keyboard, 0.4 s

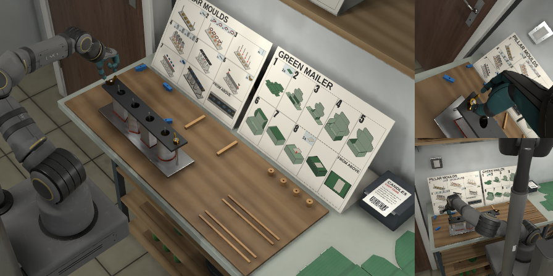R -288 1192 1457, 0 100 1, 64 -1 77, 18, tips 13 18 105, 13 61 106, 5 37 63. Base. Camera 1349, 1 71 70, 100 -1 0

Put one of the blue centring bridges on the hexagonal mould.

> z62 thumb 0 -25 -2 index 6 22 -1 middle 0 48 40
